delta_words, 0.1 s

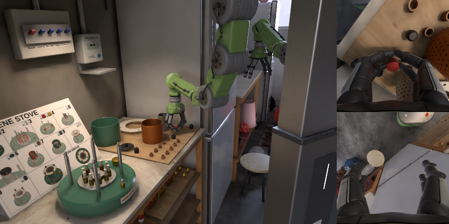R 500 271 1383, 0 100 0, -91 0 -41, 126, tips 18 -74 147, 18 74 147, -18 74 147, -18 -74 147. L 22 505 1190, 0 100 0, -93 0 -36, 0, tips 19 10 143, 18 -4 141, -18 -20 146, -18 20 146. Base. Camera 542, -1 33 95, 100 4 0

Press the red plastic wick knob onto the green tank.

R right 0 tipaway 0 L left 1 up 30 near 13 tipaway 0 open 19t500508504i500487506m500503501r500497501 B500500500
